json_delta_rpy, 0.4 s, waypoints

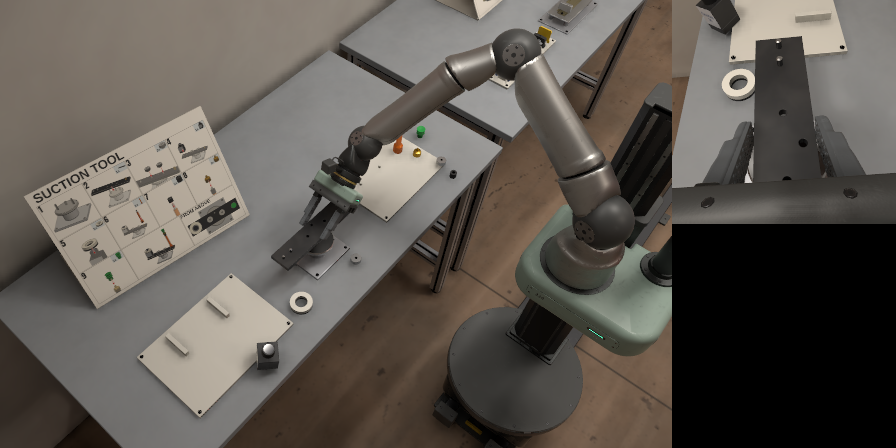R 371 -497 105, 77 1 -63, 1 -100 0, 52. Base. Camera 971 69 1249, -45 -38 -81, -66 75 1

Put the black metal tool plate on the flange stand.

{"arm": {"position": {"x": 0.0, "y": 0.0, "z": -22.0}, "rotation": {"roll": 0.0, "pitch": -0.2, "yaw": 0.2}, "grip": 0.37}, "base": {"forward": 0.3, "left": 0.0, "turn_left": 0.0}}
